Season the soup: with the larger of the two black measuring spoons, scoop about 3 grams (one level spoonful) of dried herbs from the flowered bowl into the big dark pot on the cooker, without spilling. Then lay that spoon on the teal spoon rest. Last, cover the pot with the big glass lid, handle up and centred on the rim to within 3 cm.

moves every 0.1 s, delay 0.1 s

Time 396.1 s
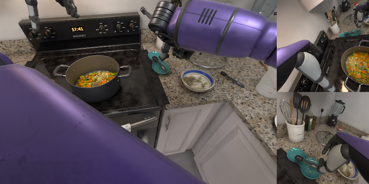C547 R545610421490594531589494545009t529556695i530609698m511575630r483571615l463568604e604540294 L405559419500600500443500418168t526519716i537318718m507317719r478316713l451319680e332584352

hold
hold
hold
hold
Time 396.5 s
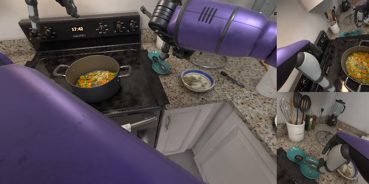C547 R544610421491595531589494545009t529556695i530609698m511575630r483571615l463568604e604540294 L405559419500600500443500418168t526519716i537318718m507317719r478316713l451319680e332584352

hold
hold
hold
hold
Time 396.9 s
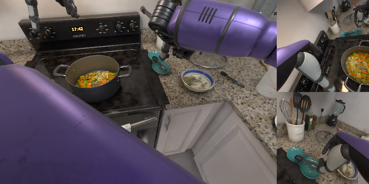C547 R544610421491595531589494545009t529556695i530609698m511575630r483571615l463568604e604540294 L405559419500600500443500418168t526519716i537318718m507317719r478316713l451319680e332584352

R499499499
hold
hold
hold
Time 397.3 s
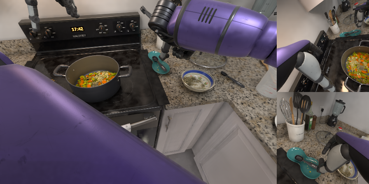C547 R544610421491595531589494545009t529556695i530609698m511575630r483571615l463568604e603540294 L405559419500600500443500418168t526519716i537318718m507317719r478316713l451319680e332584351

hold
hold
hold
hold
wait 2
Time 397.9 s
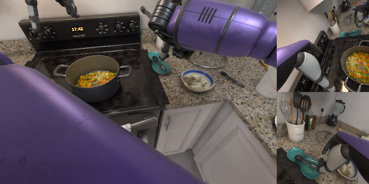C547 R544610421491595531589494545009t529556695i530609698m511575630r483571615l463568604e603540294 L405559419500600500443500418168t526519716i537318718m507317719r478316713l451319680e332584351

hold
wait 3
Rt500499502i500501502
Rt500489511i498516513m499501514
Rt498464522i500540521m497521556
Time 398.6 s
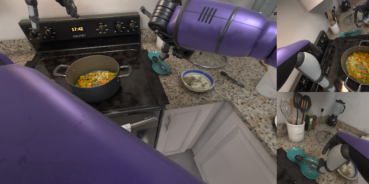C547 R544610421491595531589494545015t529553699i529614704m511575633r483571615l463568604e603540294 L405559419500600500443500418168t526519716i537318718m507317719r478316713l451319680e332584351

Rt497440520i505560517m495568582
Rt498443508i510548506m498591566
Rt500465498i510524499m502573528
Rt500485496i507511497m504538503
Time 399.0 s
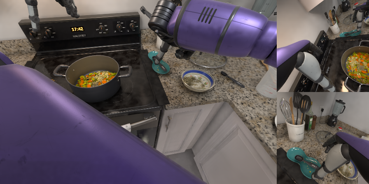C547 R544610421491595531589494545155t527488718i538676720m508663719r483571615l463568604e603540294 L405559419500600500443500418168t526519716i537318718m507317719r478316713l451319680e332584351

Rt500493498m503520500
hold
Rt500498500
hold
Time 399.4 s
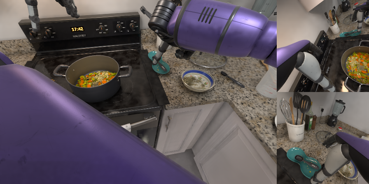C547 R544610421491595531589494545168t527481716i541682718m511683719r483571615l463568604e603540294 L405559419500600500443500418168t526519716i537318718m507317719r478316713l451319680e332584351

R505497500501497498500t500515502i500489501m500491500
R518492503502491495500t500517502i500484501m500487500e519503495
R528488504502487492500t500515500i500487500m500487500e530500490
R532487505502486492500t499510500i501489500m500487501
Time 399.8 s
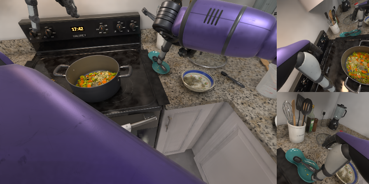C547 R552607423495595532583486554145t527498718i541667719m511670719r483571615l463568604e611538292 L405559419500600500443500418168t526519716i537318718m507317719r478316713l451319680e332584351

R530487505502485492500t499512500i501488500m500487500
R530487505502485492500t500513500i500487500m500488500
R530488505503486493500t500511500i500488500m500488500e534505486
R531488505503486493500t500510500i500488500m500488500e534510485
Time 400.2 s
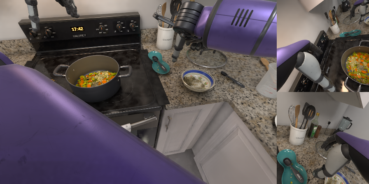C547 R565602426500594534565474571114t526512718i541651719m511654719r483571615l463568604e625533285 L405559419500600500443500418168t526519716i537318718m507317719r478316713l451319680e332584352

R531489506503486492500t500510500i500488500m500488500e531507484
R531490508504486492500t500509500i500488500m500488500e529506484
R531493509504486493500t500509500i500488500m500488500
R532497511503486493500t500509500i500488500m500488500
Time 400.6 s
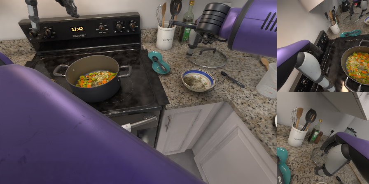C547 R579599431505592538543464583087t526524718i542635719m511638719r483571615l463568604e638533278 L405559419500600500443500418168t526519716i537318718m507317719r478316713l451319680e332584352

R533499514504486493500t500509500i500488500m500488500
R533500515504486493500t500509500i500488500m500488500
R533501515505486493500t500510500i500495500m500489500e517518490
R533501515505486493500t500510500i500496500m500495500e515522492
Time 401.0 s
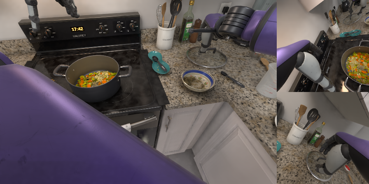C547 R594599438508591541518458589060t526536718i542621719m511623719r483571615l463568604e647533272 L405559419500600500443500418168t526519716i537318718m507317719r478316713l451319680e332584352

R533503515505486493500t500501500i500498500
R533503516505486493500t501509498i499493499m500494498r500500497l500500498
R530504516505488494500t500501500i500499500m500499500r500499500l500500501
R526508516505490495500t501511498i499496499m500495499r500500498l500500498
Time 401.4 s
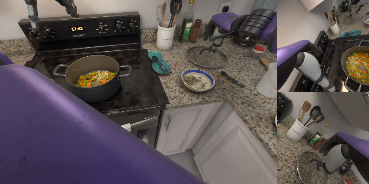C547 R608601446509588546493455589047t527544717i541616719m511617718r483571614l463568603e650534269 L405558419500600500443500418168t526519716i537318718m507317719r478316713l451319680e332584352

R520513516505493496500t500499501i500503501m500503501r500500502l500500501
R513520516504496498500t500500501
R506519512503498499500m500503501
R502509505
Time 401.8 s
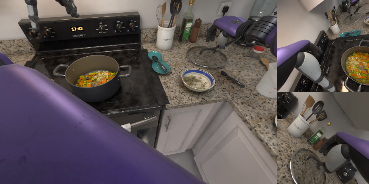C547 R614609453508587549482453587049t526544718i541619720m511620719r483571615l462568604e647536271 L405558419500600500443500418168t526519716i537318718m507317719r478316713l451319680e332584351

hold
hold
hold
hold
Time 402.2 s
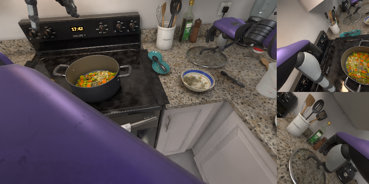C547 R615609454509586550483451586049t526544718i541619720m511620719r483571616l462568604e648539271 L405558419500600500443500418168t526519716i537318718m507317719r478316713l451319680e332584352

R498502498
R498503497
R498503497
hold
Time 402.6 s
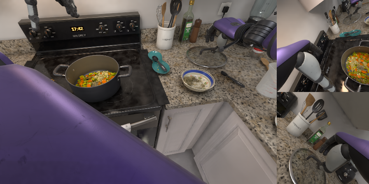C547 R615610454509586551483451586049t526544718i541619720m511620719r483571616l462568604e648540271 L405558419500600500443500418168t526519716i537318718m507317719r478316713l451319680e332584352

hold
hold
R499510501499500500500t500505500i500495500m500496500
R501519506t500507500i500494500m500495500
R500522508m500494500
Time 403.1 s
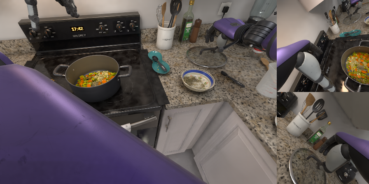C547 R615613456509586550483452586044t527547718i541617720m511618720r483571616l462568604e645541274 L405558419500600500443500418168t526519716i537318718m507317719r478316713l451319680e332584352

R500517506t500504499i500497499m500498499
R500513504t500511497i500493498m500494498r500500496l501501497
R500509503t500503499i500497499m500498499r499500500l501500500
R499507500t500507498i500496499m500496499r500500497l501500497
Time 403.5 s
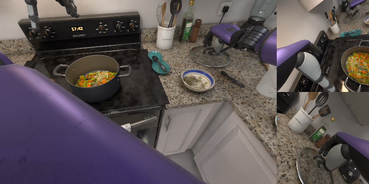C547 R616620460508587549483453586027t527557716i541609718m511612718r483571613l463569602e641544277 L405558419500600500443500418168t526519716i537318718m507317719r478316713l451319680e332584352

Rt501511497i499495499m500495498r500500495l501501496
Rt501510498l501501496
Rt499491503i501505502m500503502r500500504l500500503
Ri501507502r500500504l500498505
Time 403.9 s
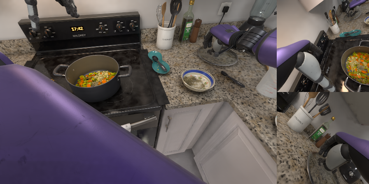C547 R616621461509586550483452586013t528566714i540604717m511607716r483570609l463570599e641546277 L405558419500600500443500418168t526519716i537318718m507317719r478316713l451319680e332584352

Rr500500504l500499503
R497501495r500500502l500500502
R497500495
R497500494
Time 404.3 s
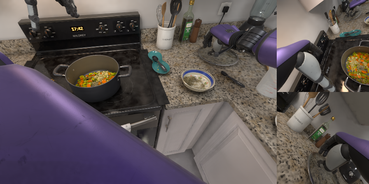C547 R616620461509586550483452586033t526553718i541611719m511612719r483570615l463568604e641546277 L405558419500600500443500418168t526519716i537318718m507317719r478316713l451319680e332584352

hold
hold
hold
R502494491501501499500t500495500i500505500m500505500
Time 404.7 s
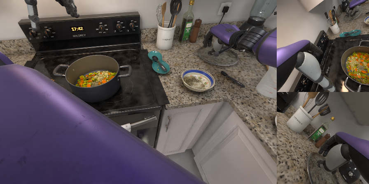C547 R616620461509586550483452586033t526553718i541611719m511612719r483570616l462569604e641546277 L405558419500600500443500418168t526519716i537318718m507317719r478316713l451319680e332584352

R509485488502502497500
R519488490502502497500
R525497496502501498500
R529505501502501498500
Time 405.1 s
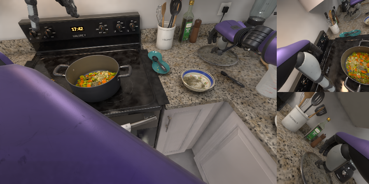C547 R625614460515583553484449584043t526548718i541616719m511617719r483570616l462569604e647547274 L405558419500600500443500418168t526519716i537318718m507317719r478316713l451319680e332584352

R529506502502501498500t500503500i500497500m500497500
R521507502t501506499i500498500m500498500r500500499l501500499
R512509504501501499500t500505500i500497500m500497500r499500500l501500500
R504513505t501505499i500498499m500498499r500500499l500500499
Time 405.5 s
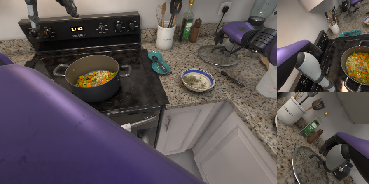C547 R635617463516582554483448584036t526552717i541614719m511614719r483570615l463569604e645548275 L405558419500600500443500418168t526519716i537318718m507317719r478316713l451319680e332584352

R501514504t501513497i499493498m500493498r500501496l500500497
R500508501t500502500i500498500m500499500r500501500l501500500
R499504497t501506499i500496500m500496499r500500498l501500498
Rt501512497i499494499m500494498r500500495l501501496
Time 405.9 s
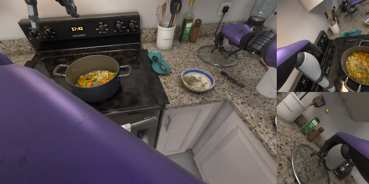C547 R637620465517582554483448584024t527560716i541610719m511610718r483571614l463569603e641550277 L405558419500600500443500418168t526519716i537318718m507317719r478316713l451319680e332584352

Rt499492502i500501501m500501501r500499502l500500501
Rt498488502r500500504
Rt498484503i501505501r500500504l500500503
Rt499497502i501496500m500497501r500500501l500500501
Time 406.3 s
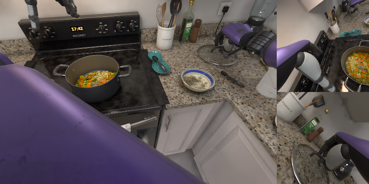C547 R637619466517582555483448583029t526555717i541610720m511611719r483570615l463569604e641551277 L405558419500600500443500418168t526519716i537318718m507317719r478316713l451319680e332583352

Rt500502501m500495500
Rt500505500i500495500m500495500
Rt501505500i500495500m500494500
Rt501504500i500495500m500495500
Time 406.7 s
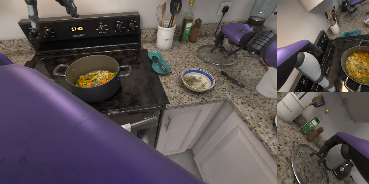C547 R637620465517582555483448584018t526560717i542604720m511605720r483570615l462568604e641551277 L405558419500600500443500418168t526519716i537318718m507317719r478316713l451319680e332584351

Ri500495500m500494500
Rt500504500i500494500m500494500
Rt500499500i500494500m500499500
Rt500504499i499497499m500497498
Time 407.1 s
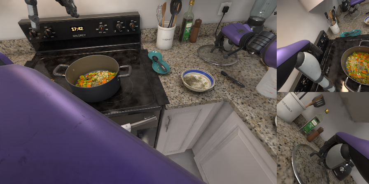C547 R637620466517582555483448583011t526562718i542599720m511600720r483570615l462568604e641551277 L405558419500600500443500418168t526519716i537318718m507317719r478316713l451319680e332584352

Rt502516495i498493497m500492496r499501496l501500497
Rt503527491i497488495m499486494r500500495l501501495
Rt503530489i497486494m499485493r500500495l502501495
Ri497485494m499484493r500500495l501501496
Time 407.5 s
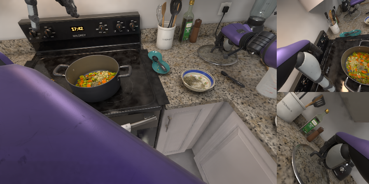C547 R637620466517582555483448583008t526565717i542598719m511599719r483570610l463569599e641551277 L405558419500600500443500418168t526519716i537318718m507317719r478316713l451319680e332584351

R496501492r500501495l501501496
R494491490r500501495l500501496
R490479488r500501495l500501496
R485468485t503530489r499501495l500501496
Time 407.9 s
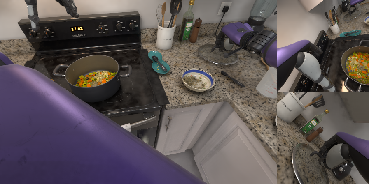C547 R636616464518581555484447583008t527564717i542597719m512599719r483571604l463571594e643549275 L405558419500600500443500418168t526519716i537318718m507317719r478316713l451319680e331583351

R480464481
R474464478499499500500r499502496l500501497
R470467476
R465473475498497500500r500502498l500501498
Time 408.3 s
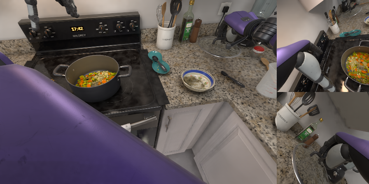C547 R628598458519580557484445582008t527564717i542597719m512599719r482573599l462572590e651541269 L405558419500600499443499418168t526519716i537318718m507317719r478316713l451319680e332583351

R460478475498496500500r500503498
R456484473497496500500
R453488473497495501500
R452488473497494501500
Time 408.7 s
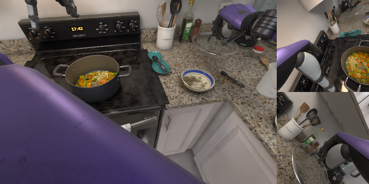C547 R611589447516580558481445581008t527564717i542597719m512599719r483575598l461573589e656537264 L405558419500600499443499418168t526519716i537318718m507317719r478316713l451319680e332583351

R452489473497494500500
R451488473497494500500
R451488473497495500500
R452488474497495500500
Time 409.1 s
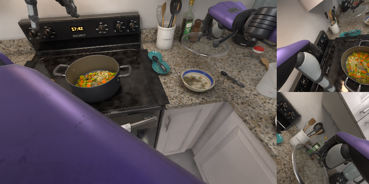C547 R591584436512580559476445580008t527564717i542597719m512599719r483575598l461573589e657533262 L405558419500600500443499418168t526519716i537318718m507317719r478316713l451319680e332583351

R451490475497494500500
R450491478498493500500
R449494479498493500500
R448497481498493500500
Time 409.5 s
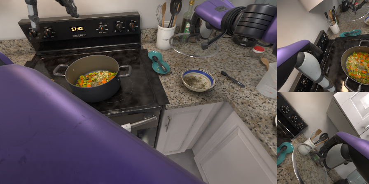C547 R570581427508580559469446578008t527564717i542597719m512599719r483575598l461573589e655530264 L405558419500600500443499418168t526519716i537318718m507317719r478316713l451319680e332583351

R448498482498492500500
R447498482499492500500e485497513
R448497483499493500500e484497513
R448497482499492501500e483499514
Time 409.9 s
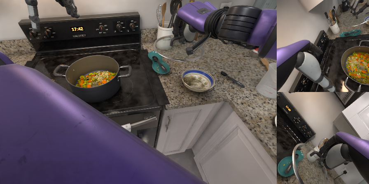C547 R547581420502581559461446575007t527564717i542597719m512599719r483575598l461573589e649529269 L405559419500600500443500418168t526519716i537318718m507317719r478316713l451319680e332584351

R449500482499493501500e485504513
R449496483500493501500i497487495e483503514
R449498482500493500500e482503514
R449498483500493500500e481503514
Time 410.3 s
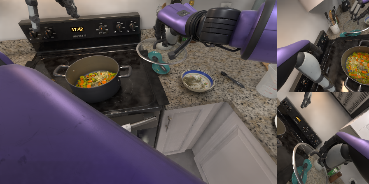C547 R525582413496581558454447571008t527564717i542597719m512599719r483575598l461573589e642528274 L405559419499600500443500418168t526519716i537318718m507317719r478316713l451319680e332584352

R449497483500492501500e481505514
R450497483500492501500e481503513
R450497482500493501500
R449497482500493501500e482517514
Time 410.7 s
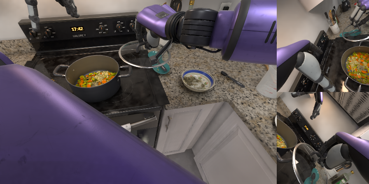C547 R502582406490582557447447566008t527564717i542597719m512598719r483575598l461573589e632527280 L405559419500600500443500418168t526519716i537318718m507317719r478316713l451319680e332584352

R449498483501493501500e482527515
R450498484501493500500e480521514
R450498483501493501500e479511512
R449496483501493502500e478507511
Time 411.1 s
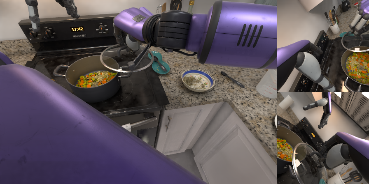C547 R480582399484582556440447560008t527564717i542597719m512598719r483575598l461573589e621533287 L405559419499600500443500418168t526519716i537318718m507317719r478316713l451319680e332584351

R451498483501493501500e477508511
R453498485501493501500
R456498487501493501500
R459502488501494501500
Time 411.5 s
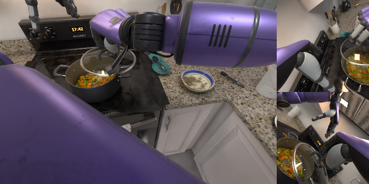C547 R458583393479582553434448554008t527564717i542597719m512598719r483575598l461573589e608532292 L405559419500600500443500418168t526519716i537318718m507317719r478316713l451319680e332584351

R462503490501495502500
R464504491501495502500
R468503493501496501500
R481501495501497501500
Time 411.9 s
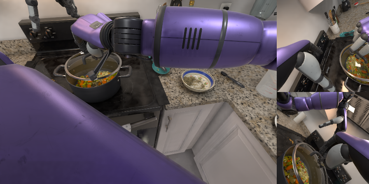C547 R442586390476582552430448550008t527564717i542597719m512598719r483575598l461573589e597534295 L405559419499600500443500418168t526519716i537318718m507317719r478316713l451319680e332584351

hold
hold
hold
R499498498
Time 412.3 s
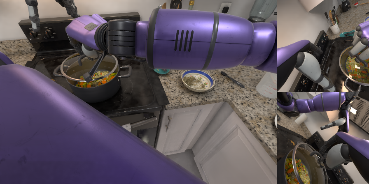C547 R441586390474581552430447548008t527564717i542597719m512598719r483575598l461573589e597535295 L405559419500600500443500418168t526519716i537318718m507317719r478316713l451319680e332584351

hold
hold
R499498497
hold
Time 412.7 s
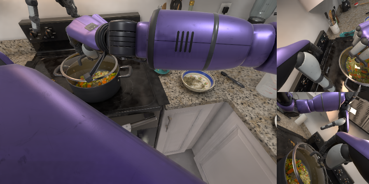C547 R440586389474581552430447548008t527564717i542597719m512598719r483575598l461573589e597535295 L405559419500600500443500418168t526519716i537318718m507317719r478316713l451319680e332584351

hold
hold
hold
R501504498500500498500
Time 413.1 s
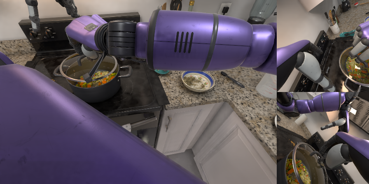C547 R440586389474581552430447548008t527564717i542597719m512598719r483575598l461573589e597536295 L405559419500600500443500418168t526519716i537318718m507317719r478316713l451319680e332584351

R501510498501500497500
R501511498501501497500e502511501
R501510498e503516501
R501507498500500498500t502530489i497488496e503516501
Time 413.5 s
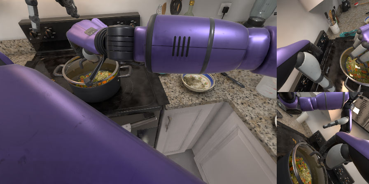C547 R441591389478582553429449549008t527564717i542597719m512598719r483575598l461573589e596538296 L405559419500600500443500418168t526519716i537318718m507317719r478316713l451319680e332584351

R500505498e503517501
R500506497e505514500
R500504498e504510500
R500501498e505503499
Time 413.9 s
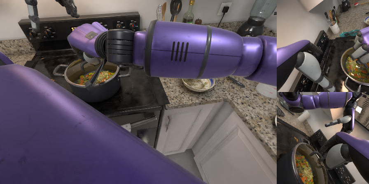C547 R441594389479582553428450548008t527564717i541598719m512598719r483575598l461573589e596543296 L405559419500600500443500418168t526519716i537318718m507317719r478316713l451319680e332584351

hold
hold
hold
hold
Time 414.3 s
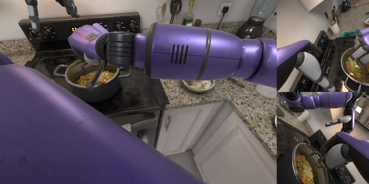C547 R441594389478582553428450548008t527564717i541598719m512598719r483575598l461573589e596544296 L405559419500600500443500418168t526519716i537318718m507317719r478316713l451319680e332584351

hold
R500499499
R501499499
hold
R501498499
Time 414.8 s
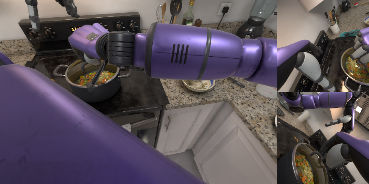C547 R442594389478582553428450548008t527564717i541598719m512598719r483575598l461573589e596543296 L405559419500600500443500418168t526519716i537318718m507317719r478316713l451319680e332584351

hold
hold
R499500498
R499502498
hold
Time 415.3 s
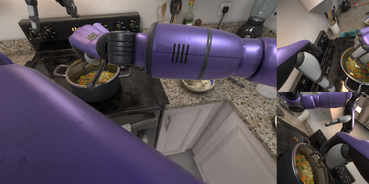C547 R442594390478582553428450548008t527564717i541598719m512598719r483575598l461573589e596544296 L405559419500600500443500418168t526519716i537318718m507317719r478316713l451319680e332584352

R499502498
hold
hold
R500498498500500500500
hold
